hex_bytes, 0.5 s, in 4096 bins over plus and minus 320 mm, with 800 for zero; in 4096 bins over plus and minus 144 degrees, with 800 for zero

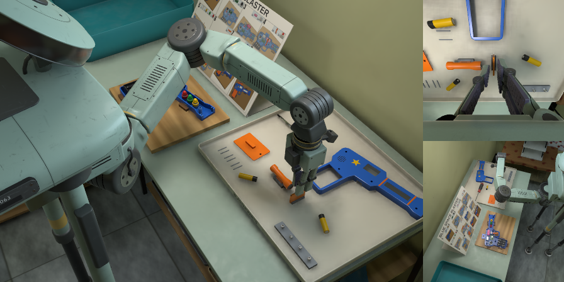R 193 937 783, 1 100 0, 50 0 -87, 16. Base. Camera 1004, -2 71 71, 100 3 0

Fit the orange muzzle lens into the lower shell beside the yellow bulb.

80380288D800800800DE2800800800
